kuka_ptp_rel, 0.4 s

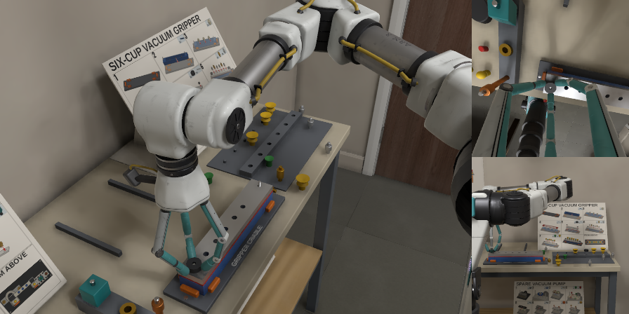R joints 106 33 -95 126 98 -85 -159, 466 -31 64, -5 1 -100, -31 -95 1, 23, tips 0 -18 200, 16 8 201, -15 10 200. Torso joints 254. Base. Camera 149 383 659, 39 -71 -59, -88 -47 -2

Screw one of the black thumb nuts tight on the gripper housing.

PTP_REL {A1 1.80, A2 -0.36, A3 -2.01, A4 -0.47, A5 1.02, A6 1.51, A7 46.92}
GRIP(6.2)
SET_thumb({thumb_x 0.0, thumb_y 18.0, thumb_z -6.0})
SET_index({index_x -19.5, index_y -10.0, index_z -9.0})
SET_middle({middle_x 16.9, middle_y -10.4, middle_z -8.0})
